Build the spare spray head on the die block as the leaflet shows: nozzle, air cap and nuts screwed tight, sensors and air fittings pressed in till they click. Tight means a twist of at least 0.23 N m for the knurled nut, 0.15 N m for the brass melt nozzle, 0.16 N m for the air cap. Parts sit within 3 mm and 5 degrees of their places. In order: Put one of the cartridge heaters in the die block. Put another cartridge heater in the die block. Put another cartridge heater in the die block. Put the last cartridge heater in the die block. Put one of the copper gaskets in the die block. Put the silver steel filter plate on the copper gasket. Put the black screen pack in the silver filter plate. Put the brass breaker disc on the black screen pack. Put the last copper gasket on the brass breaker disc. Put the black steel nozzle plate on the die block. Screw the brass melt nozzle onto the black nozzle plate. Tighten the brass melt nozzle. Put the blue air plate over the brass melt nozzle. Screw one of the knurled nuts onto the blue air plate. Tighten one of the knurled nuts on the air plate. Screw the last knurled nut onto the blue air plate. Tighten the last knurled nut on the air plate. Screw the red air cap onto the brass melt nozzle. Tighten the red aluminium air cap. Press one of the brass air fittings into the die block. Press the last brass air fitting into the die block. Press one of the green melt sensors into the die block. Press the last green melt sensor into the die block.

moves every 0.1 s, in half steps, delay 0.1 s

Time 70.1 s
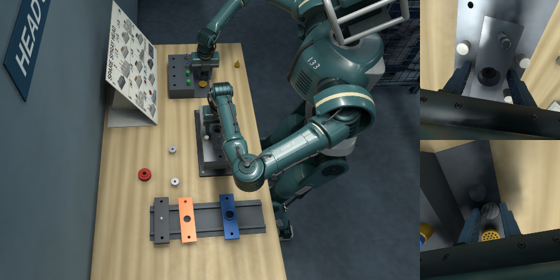C556 R508792525499600501600501509032e555715579 L518775443498600499400498491062e535719370

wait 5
R500482500 L500480500
R499460498 L499458498
R502434487 L496434493
R506426474 L496422483
R506424455 L489426469
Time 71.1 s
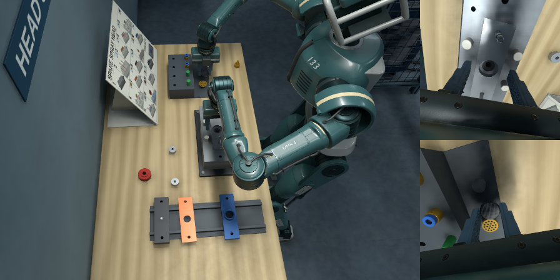C556 R508781523499600500600501509032e555711580 L518763442498600499400498491062e534714369

R506434437e468468475 L486444456500500500504
R510446414 L483468446e523478459
R516456396 L481488435500498500500
R520460382 L473508420
R522466373 L470530404
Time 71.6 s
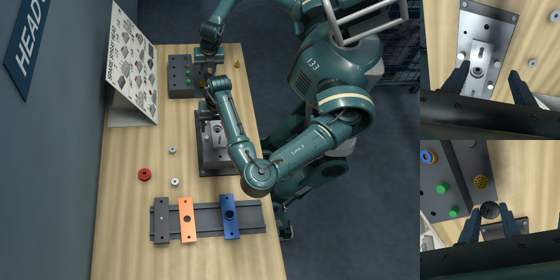C556 R512767500499600501600501509032e543704567 L513756427498600499401498490066e541710358

R516468372 L465538393499498498500
R515470376 L467542386
R515470376 L464542383
R516472378 L462544382498498501500e553502460
R515478383 L460542384e542496469
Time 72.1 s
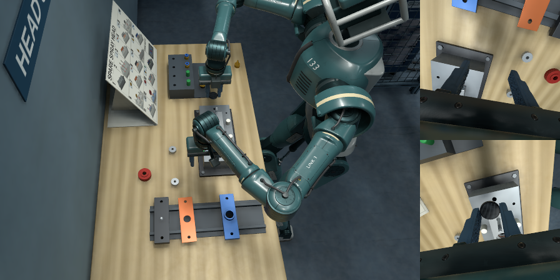C556 R516759467500600501600500509032e530701540 L504767397498600499401498489066e556712344

R516490396 L461542385
R515514416 L464540391
R512532431 L466536397500498500500
R509552455 L474536414
R505558475 L479534436
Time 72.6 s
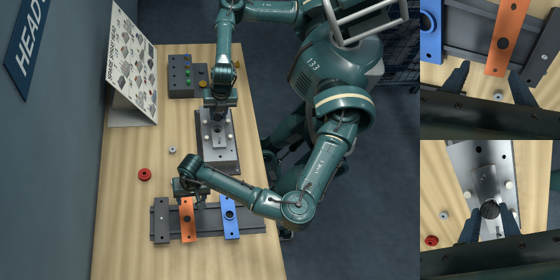C556 R519763446500600501600500509032e527704520 L495777370499600499401499487066e562713340

R499546490 L487528461
R500528497 L494518481
R500512500 L499510493
R500504500
hold
